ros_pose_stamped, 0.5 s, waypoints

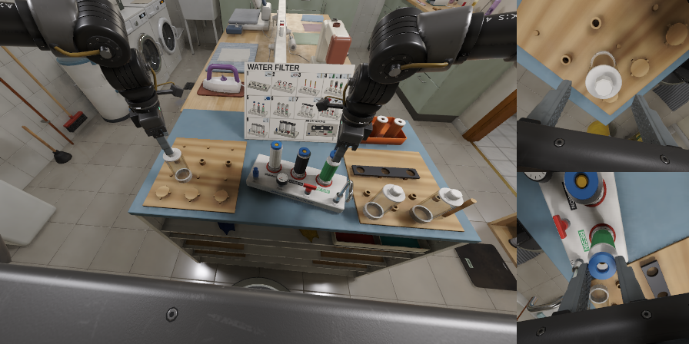R 511 -194 1062, 0 -1 -100, 97 -25 1, 32. L 508 319 1071, 0 0 -100, -87 -50 0, 77. Camera 124 6 1467, 59 5 -80, 9 -100 0
right_pose: {position: {x: 0.5110, y: -0.1942, z: 1.0616}, orientation: {x: 0.792, y: 0.611, z: -0.001, w: 0.004}}
right_gripper: {position: 0.0317}
left_pose: {position: {x: 0.5077, y: 0.3188, z: 1.0706}, orientation: {x: 0.866, y: -0.501, z: 0.001, w: 0.002}}
left_gripper: {position: 0.0767}

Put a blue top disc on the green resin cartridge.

right_pose: {position: {x: 0.5113, y: -0.1941, z: 1.0582}, orientation: {x: 0.792, y: 0.611, z: -0.001, w: 0.003}}
right_gripper: {position: 0.0000}
left_pose: {position: {x: 0.5074, y: 0.3187, z: 1.0708}, orientation: {x: 0.866, y: -0.501, z: 0.001, w: 0.002}}
